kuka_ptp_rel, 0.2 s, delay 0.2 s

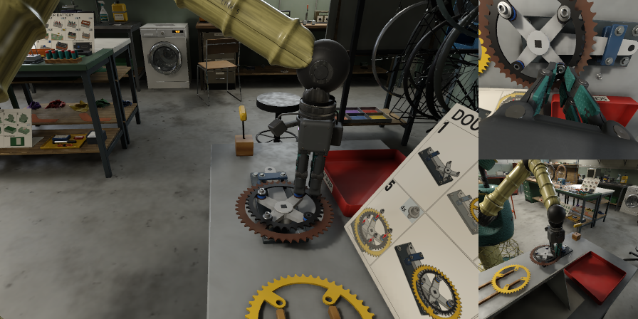R joints 135 -13 -58 110 51 -62 -6, 596 -551 967, 0 0 -100, 93 38 0, 17. Torso joints 505. Base. Camera 75 -714 1312, 74 47 -48, 53 -85 0

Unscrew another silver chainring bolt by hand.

PTP_REL {A1 -3.14, A2 -2.01, A3 -3.84, A4 1.05, A5 3.41, A6 -3.06, A7 22.14}
